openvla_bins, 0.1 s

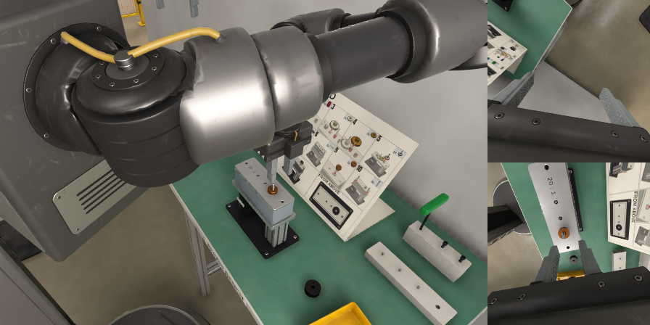R 78 21 721, 0 73 69, 84 -37 39, 33. L -178 -413 884, 0 73 68, -83 -37 41, 110. Base. Camera 1554, 0 -73 -68

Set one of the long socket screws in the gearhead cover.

144 133 123 128 128 128 41 128 128 128 128 128 128 255 128 128 128
